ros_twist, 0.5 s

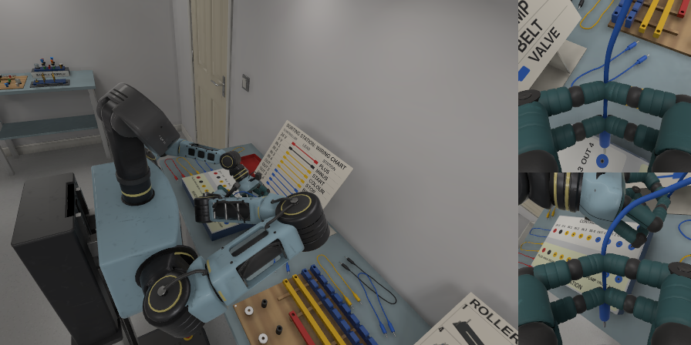R 344 148 219, 59 59 -54, 43 -80 -41, 0, tips 19 -5 108, 19 4 109, -19 6 108, -19 -6 108. L 476 133 150, 34 -69 -65, -90 -43 -1, 0, tips 19 5 108, 19 -5 108, -19 -6 107, -19 7 107. Base. Camera 38 -508 862, 44 69 -58, 88 -48 9

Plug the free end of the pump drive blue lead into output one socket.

right_twist: {linear: {x: 0.076, y: -0.140, z: 0.018}, angular: {x: 0.22, y: -0.82, z: 0.81}}
right_gripper: {position: 0.000}
right_thumb: {thumb_x: 0.000, thumb_y: 0.000, thumb_z: 0.000}
right_index: {index_x: 0.000, index_y: 0.000, index_z: 0.000}
right_middle: {middle_x: 0.000, middle_y: 0.000, middle_z: 0.000}
right_ring: {ring_x: 0.000, ring_y: 0.000, ring_z: 0.000}
left_twist: {linear: {x: 0.014, y: 0.052, z: 0.086}, angular: {x: -0.67, y: -0.40, z: 0.42}}
left_gripper: {position: 0.000}
left_thumb: {thumb_x: 0.000, thumb_y: 0.000, thumb_z: 0.000}
left_index: {index_x: 0.000, index_y: 0.000, index_z: 0.000}
left_middle: {middle_x: 0.000, middle_y: 0.000, middle_z: 0.000}
left_ring: {ring_x: 0.000, ring_y: 0.000, ring_z: 0.000}
cmd_vel: {linear: {x: 0.000, y: 0.000}, angular: {z: 0.000}}
